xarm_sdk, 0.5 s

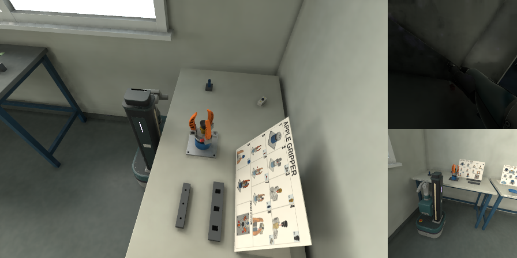R 396 -675 -3, 49 -44 -75, 49 -57 66, 0, tips 64 96 80, 23 81 105, 5 84 112, -13 78 106, -32 69 91. Base. Camera -793 -380 1653, 60 9 -79, 14 -99 -1
arm.set_servo_cartesian([395.8, -675.3, -3.1, 138.4, -3.6, 44.0])
arm.set_gripper_position(0)
arm.move_thumb(64.1, 95.9, 79.8)
arm.move_index(22.8, 80.5, 104.7)
arm.move_middle(5.0, 84.3, 111.5)
arm.move_ring(-13.2, 78.2, 106.2)
arm.move_little(-31.7, 68.6, 90.8)
base.move(0.0, 0.0, 0.0)

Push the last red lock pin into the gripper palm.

arm.set_servo_cartesian([400.3, -679.3, -4.3, 138.5, -3.6, 44.0])
arm.move_thumb(64.2, 95.8, 79.8)
arm.move_index(22.6, 80.1, 104.4)
arm.move_middle(5.0, 84.2, 111.5)
arm.move_ring(-13.2, 78.0, 106.1)
arm.move_little(-31.6, 69.2, 91.3)
